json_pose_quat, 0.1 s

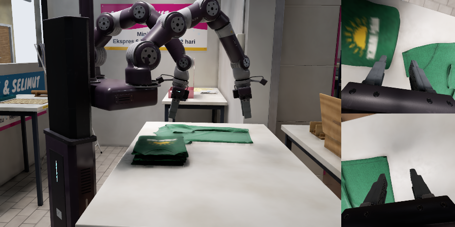R 514 -336 147, 12 -12 -99, -72 -69 0, 50. L 252 -142 150, -15 17 -97, 68 73 2, 50. Base. Camera -655 -1134 400, 66 73 -18, 74 -67 1
{"right": {"position": [0.514, -0.336, 0.147], "rotation": [0.032, 0.916, -0.392, 0.080], "gripper": 0.050}, "left": {"position": [0.252, -0.142, 0.150], "rotation": [0.104, -0.361, -0.925, -0.052], "gripper": 0.050}, "base": [0.000, 0.000, 0.000]}

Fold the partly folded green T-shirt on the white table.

{"right": {"position": [0.515, -0.336, 0.145], "rotation": [0.031, 0.916, -0.392, 0.080]}, "left": {"position": [0.253, -0.141, 0.148], "rotation": [0.099, -0.357, -0.927, -0.052]}}
